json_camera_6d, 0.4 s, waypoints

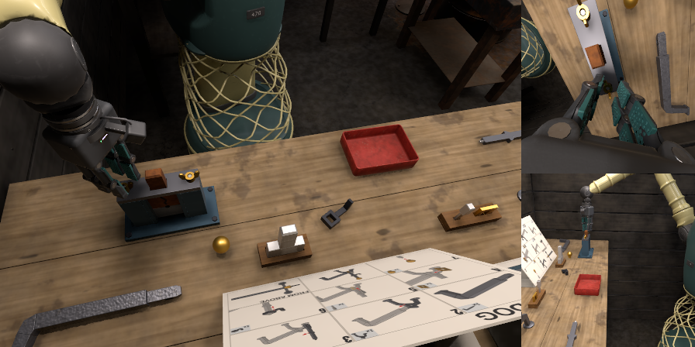R -241 7 545, -1 55 84, -36 78 -51, 26. Base. Camera 629, 1 -54 -84
{"arm": {"position": [-0.241, 0.007, 0.545], "rotation": [0.932, 0.310, -0.189, -0.363, 0.779, -0.512], "gripper": 0.026}, "base": [0.000, 0.000, 0.000]}

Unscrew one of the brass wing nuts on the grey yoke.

{"arm": {"position": [-0.240, 0.006, 0.543], "rotation": [0.228, 0.820, -0.524, -0.974, 0.185, -0.135], "gripper": 0.026}, "base": [0.000, 0.000, 0.000]}
